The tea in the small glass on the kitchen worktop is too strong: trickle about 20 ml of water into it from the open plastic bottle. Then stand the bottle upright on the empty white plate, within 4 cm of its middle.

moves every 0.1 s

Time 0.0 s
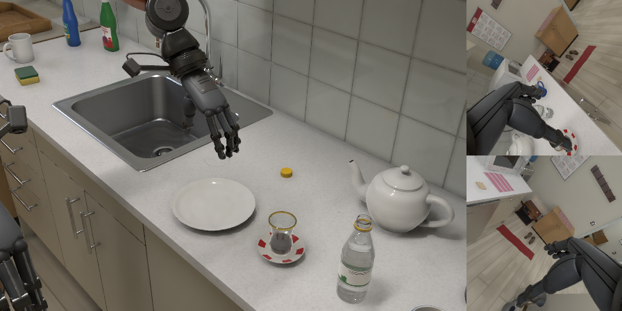C533 R445594339500600500567500426081t513490603i518589604m503589605r489590602e353532373 L486612438500600500433500574081t513510603i518411604m503411605r489410602e410524477

hold
L501500500500499500500
L504501499499497500500
L511503497497492499500
L520505494495486499500
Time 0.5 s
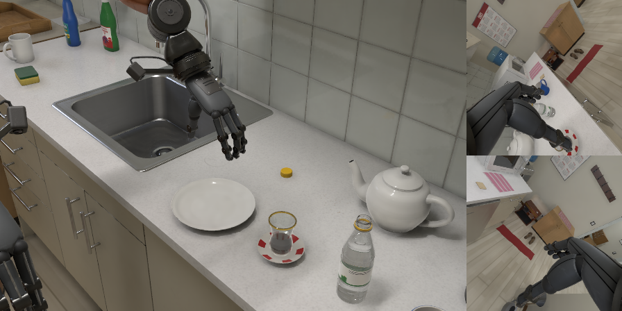C533 R445594339500600500567500426081t513490603i518589604m503589605r489590602e353532373 L489613437501600497427503568081t513510603i518411604m503411605r489410602e412525477

L527508492492481499500
L533510490489477498500
L538511490487473497500
L542513489484469496500
L544513489482466495500e527524494
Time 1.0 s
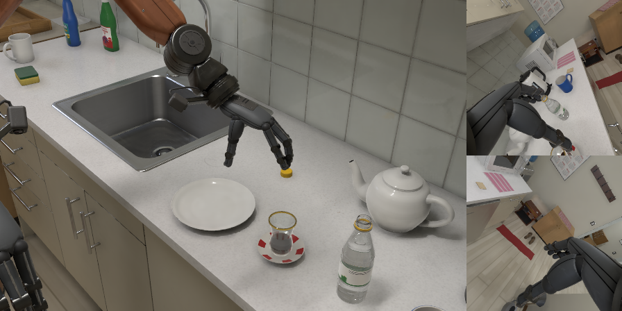C533 R445594339500600500567500426081t513490603i518589604m503589605r489590602e353532373 L510619431512596476404517522081t513510603i518411604m503410605r489410602e423533475

L544514490479464495500e527526488
L543514489476464492500e528529485
L539515492474463490500e527532484
L534514493473465489500e525533482
L527514495473466487500e523535479
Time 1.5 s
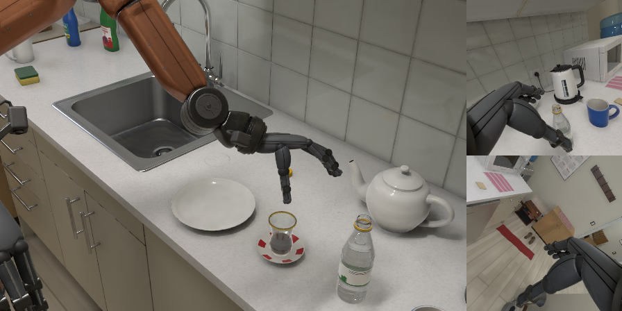C533 R445594339500600500567500426081t513490603i518589604m503589605r489590602e353532373 L532626426549574455417524449081t513510603i518411604m503410605r489410602e437549467

L520512496473468484500e520535477
R499499500 L513511497474472483500e517534476
L506509498477476482500e513531476
L500508498479479482500e511531477
L496506498481482483500e508528480
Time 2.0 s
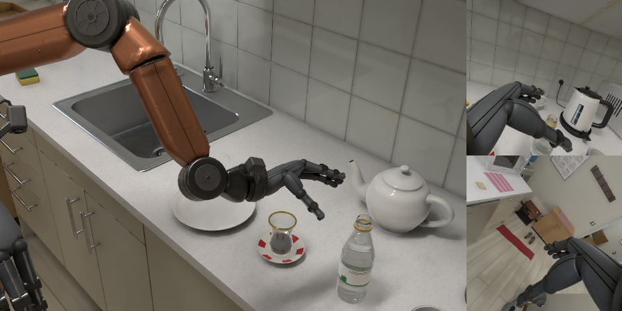C533 R445594339500600500567500426081t513490603i518589604m503589605r489590602e353532373 L538631425587532463457512410081t513510603i518411604m503410605r489410602e446566455

L493504498483486484500e505523482
L491503497487489485500e503520484
L491503498490492488500e502516488
L493502499493495492500
L496501500497497496500
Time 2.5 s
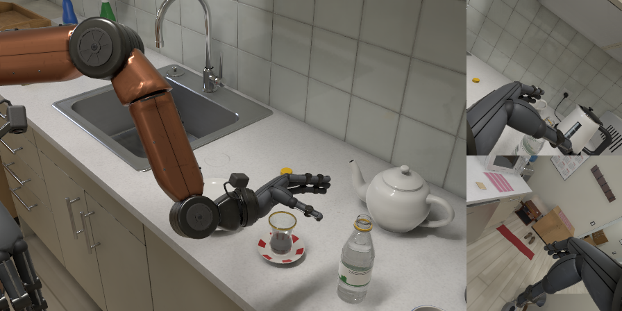C533 R445594339500600500567500426081t513490603i518589604m503589605r489590602e353532373 L534631424596506474474500404081t513510603i518411604m503410605r489410602e447576448

L499500500499499498500
L500499500
hold
hold
R500500500
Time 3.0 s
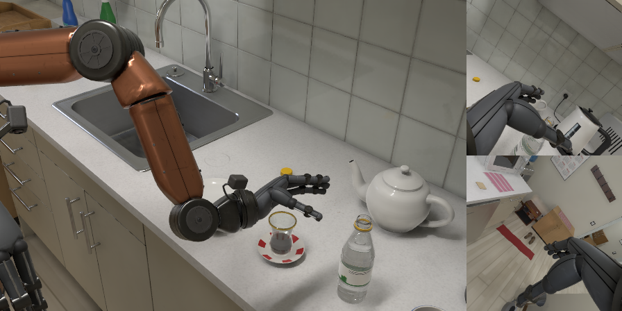C533 R445594339500600500567500426081t513490603i518589604m503589605r489590602e353532373 L534631424596505474474500403081t513510603i518411604m503410605r489410602e448577448

R500503500e500504500 L500503500e500503499
R499510500e500510500 L500509500e500509499
R499517500e500517500 L499516500e500516500
R500521500e500521500 L500522500e500521500
R500525501e501522500 L500526500e501526499
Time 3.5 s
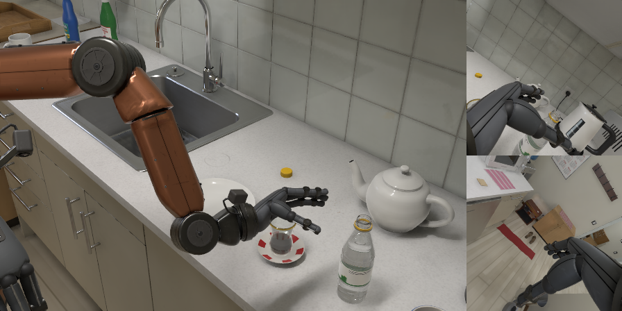C533 R445603339500600500567500426081t513490603i518589604m503589605r489590602e353538373 L534640424596505474474500403081t513510603i518411604m503410605r489410602e448583447

R500523501e501521500 L500523500e500523499
R500522500e500520500 L499522500e500521500
R499519500e500519500 L499519500e500519500
R499519500e500520500 L499519500e500520500
R500519500e500521500 L500519500e500520500
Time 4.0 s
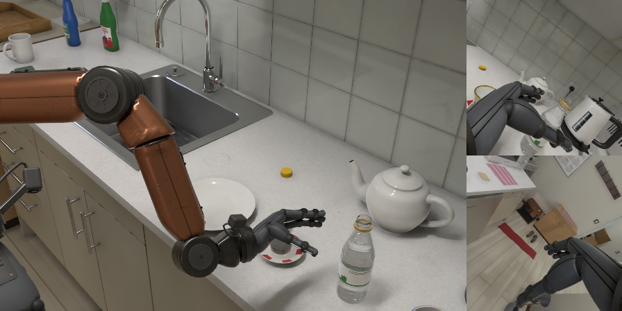C533 R445615339500600500567500426081t513490603i518589604m503589605r489590602e354550373 L534652424596505474474500403081t513510603i518411604m503410605r489410602e448595447

R500520500e500521500 L500520500e500520500
R500520500e500520500 L500519500e500520500
R499518500e500519500 L500518500e500519501
R499518501e500519500 L500518501e500519501
R500519501e500520500 L499519501e500519500
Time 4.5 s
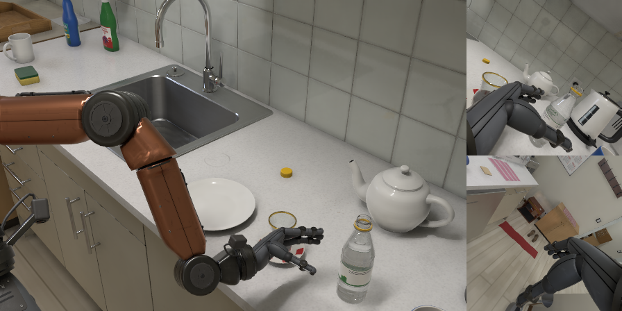C533 R445625339500600500567500426081t513490603i518589604m503589605r489590602e354561373 L534662424596505474474500403081t513510603i518411604m503410605r489410602e448606447

R500520500e500520500 L499520500e500520500
R499517500e499520500 L500517499e500518500
R499511500e498518500 L500511500e499513501
R500504500 L499505500
hold
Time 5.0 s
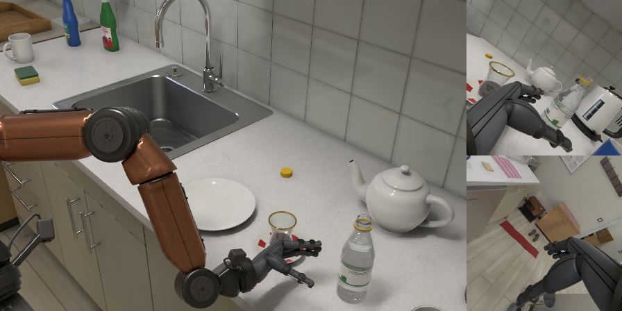C533 R445631339500600500567500426081t513490603i518589604m503589605r489590602e353570373 L534669424596505474474500403081t513510603i518411604m503410605r489410602e447614447

hold
hold
L500500501
L501500501
L506500502
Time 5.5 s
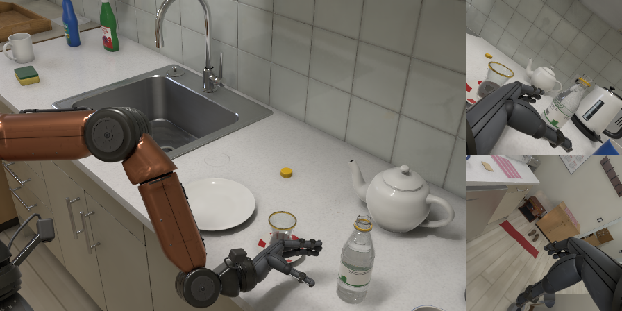C533 R445632339500600500567500426081t513490603i518589604m503589605r489590602e353570373 L535669424596505474474500403081t513510603i518411604m503410605r489410602e447614447

L512501504
L519502508
L525503510
L529504509
L531506505t500496501i500504501m500505500r500505500
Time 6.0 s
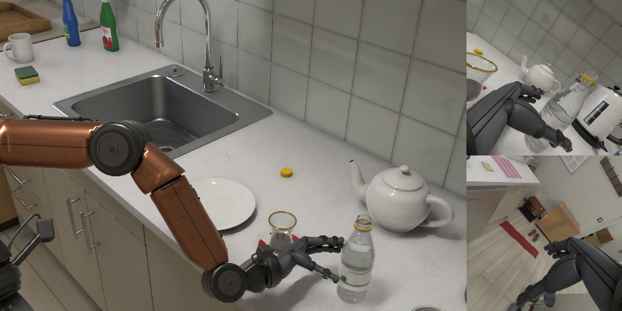C533 R445632339500600500567500426081t513490603i518589604m503589605r489590602e353570373 L548670428597505474474500403081t513510603i518411604m503411605r489410602e448621447

L528506500i500505501
L522506497t500491501i500509501m500509500r500509500
L516505496i500506500m500505500r500505500
L512503496i500504500m500505500r500505500
L506502498t500496500i500504500m500505500r500505500
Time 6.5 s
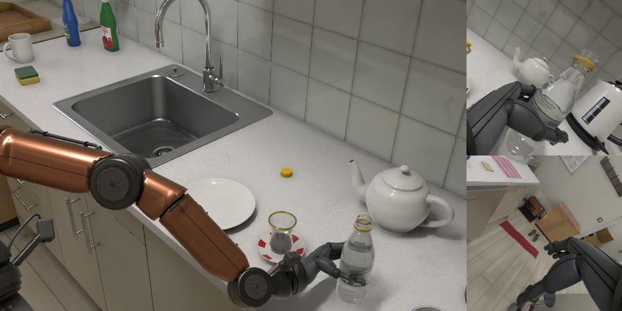C533 R445632339500600500567500426081t513490603i518589604m503589605r489590602e353570373 L558673427596505474474500403068t513501605i518421605m503420605r490420602e447635442

Lt500496500i500502500m500502500
L500499500t500485501i500508501m500504500
Lt500497500i500501500m500501500r500505500
Lt500488500i500507500m500505500r500506500
Lt500505499i500502499m500505500
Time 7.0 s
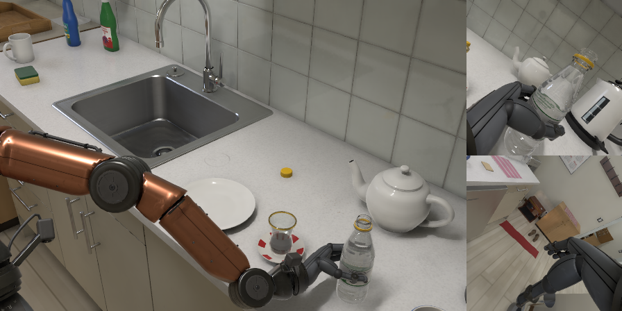C533 R445632339500600500567500426081t513490603i518589604m503589605r489590602e353570373 L558673426596505474474500403052t513491605i518428606m504425605r490427602e447636441

Lm500505500r500505500
Li500498500m500505500r499500500
Lm500505500r500499500
Li500498500m500505500
Lt500493500i500503500m500501500r500501500
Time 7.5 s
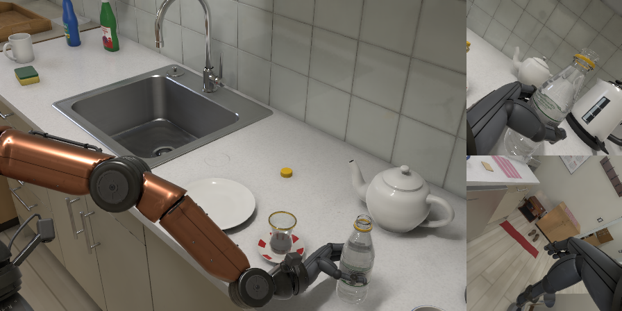C533 R445632339500600500567500426081t513490603i518589604m503589605r489590602e353570373 L558673427596505474474500403056t513497604i518426605m504431605r489427602e447637441

Lt501479499i500511500m500505499r500503500
Lt502467494i500519498m500508498r500504500
Lt502466492i500519497m500511497r500505500
Lt502466491i499521496m500514497r500506499
L499499501t502466490i499521496m500516497
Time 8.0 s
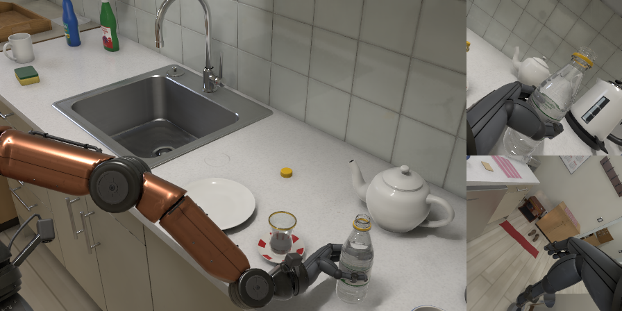C533 R445632339500600500567500426081t513490603i518589604m503589605r489590602e353570373 L558673426596505474474500403044t513489604i517432605m503432605r489430602e447637441

Lm500515497r501506499
L499499501
hold
hold
L500490501
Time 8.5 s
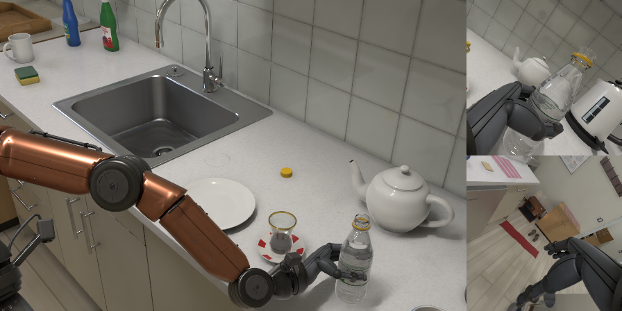C533 R445632339500600500567500426081t513490603i518589604m503589605r489590602e353570373 L558673427596505474474500403044t513489604i517432605m503432605r490430602e447636442

L499482501498500500500
L494476501493500500500
L486478501488500500500
L480484502485501499500
L478493502483501499500
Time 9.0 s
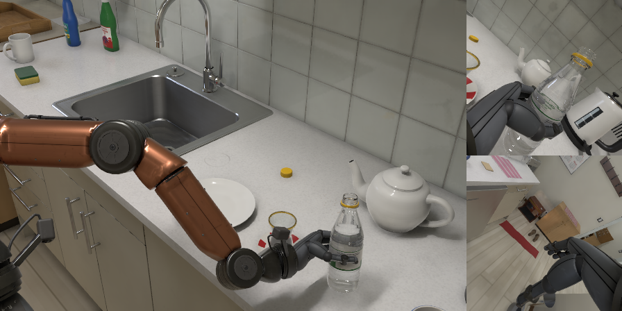C533 R445632339500600500567500426081t513490603i518589604m503589605r489590602e353570373 L551664427596500473473482405044t513489604i517432605m503432605r490430602e448621448

L478499502481501499500
L478503503481501499500
L477505502481501499500
L477505503481501499500
L477504502481501499500
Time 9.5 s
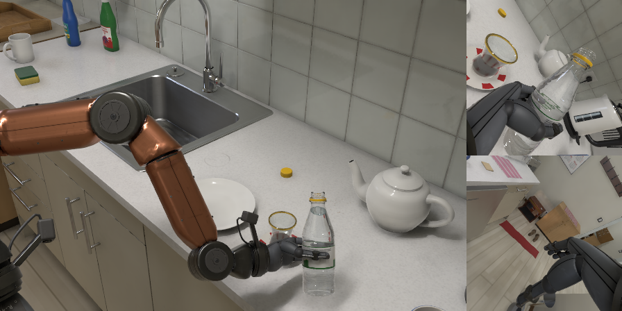C533 R445632339500600500567500426081t513490603i518589604m503589605r489590602e353570373 L540666428596489473471454416044t513488604i517432605m503432605r490430602e448611456

L477504502481501499500t503464489i500522496m501515497r500505500
L480503502483501499500
L482503502485501499500
L485502502487500499500
L487503502490500500500
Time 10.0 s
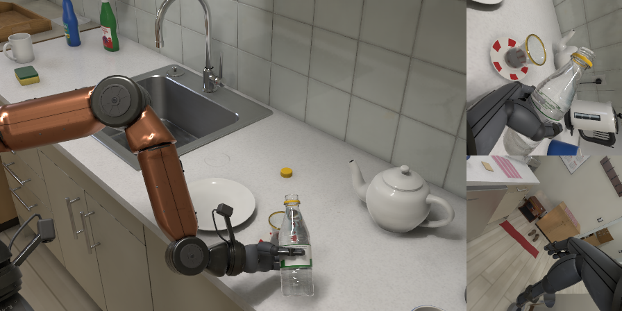C533 R445632339500600500567500426081t513490603i518589604m503589605r489590602e353570373 L529668430595479477469430436043t512488604i517432605m503432606r489430602e447608464

L491502501493501500500
L494500501495500500500
L497499500497500500500
L498499500
hold
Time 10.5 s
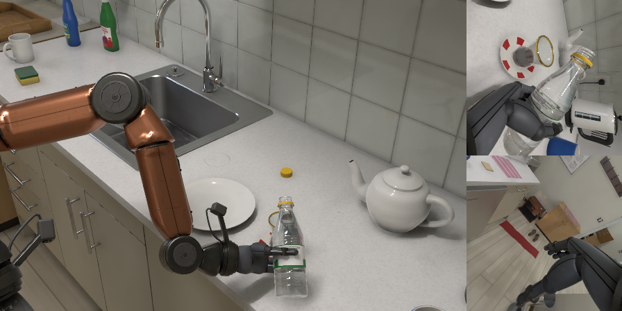C533 R445632339500600500567500426081t513490603i518589604m503589605r489590602e353570373 L527669430595477478469426441043t512488604i517432605m503432606r489430602e446608466

hold
hold
hold
hold
hold
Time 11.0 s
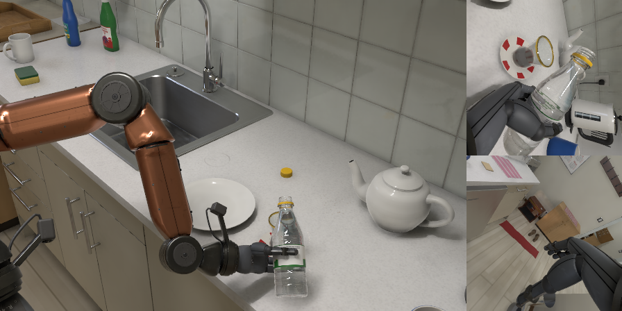C533 R445632339500600500567500426081t513490603i518589604m503589605r489590602e353570373 L527669430595477478469426441043t512488604i517432605m503432606r489430602e446608466

hold
hold
L500505501495500500500
L500511501490501500500
L500508499486501500500
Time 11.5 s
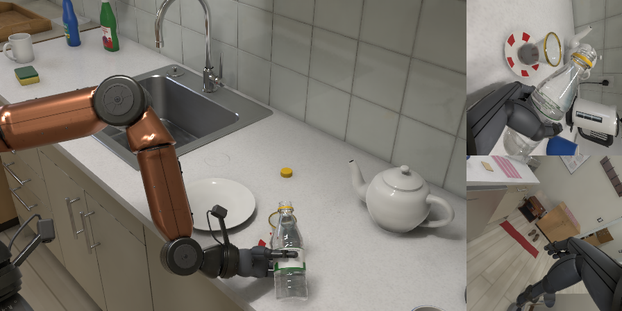C533 R445632339500600500567500426081t513490603i518589604m503589605r489590602e353570373 L527672430595475480468420448043t512488604i517432605m503432606r489430602e447610467

L499500496485500500500
L499496495488500500500
L499495497492500500500
L499495498494500500500
L500496499496500500500
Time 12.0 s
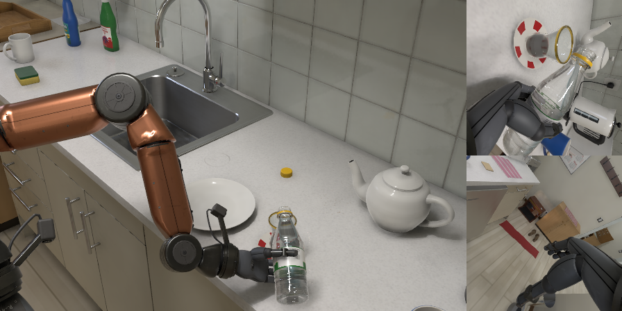C533 R445632339500600500567500426081t513490603i518589604m503589605r489590602e353570373 L527671429595472485468412464043t513488604i517432605m503432606r489430602e447610469

L500497499497500500500
L499497500498500500500
L499498500
L499498500499500500500
hold
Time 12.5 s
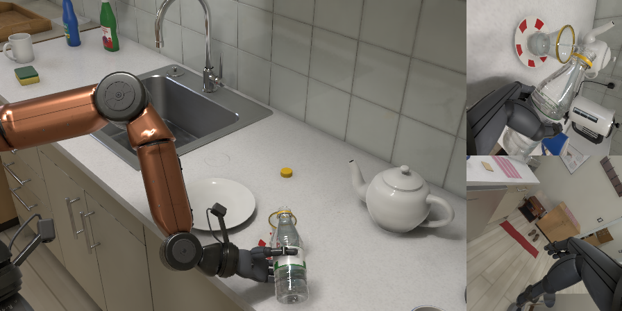C533 R445632339500600500567500426081t513490603i518589604m503589605r489590602e353570373 L527670428595471486468411466043t513488604i517432605m503432606r489430602e446610470

L500498499499500500500
hold
L500498500499500500500
hold
L499498500499500500500
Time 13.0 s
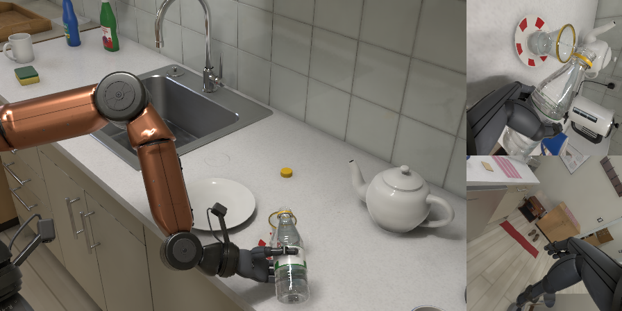C533 R445632339500600500567500426081t513490603i518589604m503589605r489590602e353570373 L527670428595471486468411468043t513488604i517432605m503432606r489430602e446610470

hold
L499499500499500500500
hold
hold
hold
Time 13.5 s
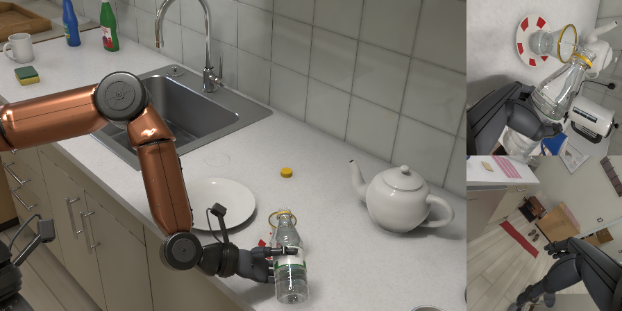C533 R445632339500600500567500426081t513490603i518589604m503589605r489590602e353570373 L527670428595471487468411469043t513488604i517432605m503432606r489430602e446610470

hold
L500498500499500500500
hold
L499498500
hold
